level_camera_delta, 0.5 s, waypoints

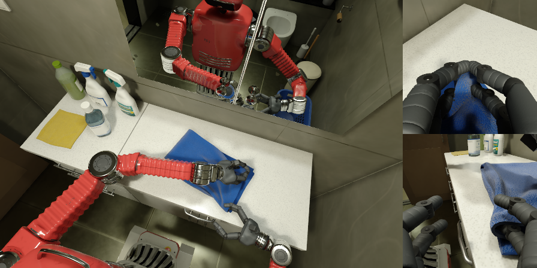R 125 867 116, -83 19 52, 54 4 84, 65, tips 18 -42 147, 18 39 146, -18 41 147, -18 -40 147. L 221 829 287, 80 56 22, 26 0 -96, 0, tips 19 4 147, 18 -6 148, -18 -8 148, -18 8 148. Camera 922, 4 87 49, 100 -5 0

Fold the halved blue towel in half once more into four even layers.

R505501506500500500490t500507500i500493499m500491499r500509499 L500500500t500475484i500540471m500540473r500461473
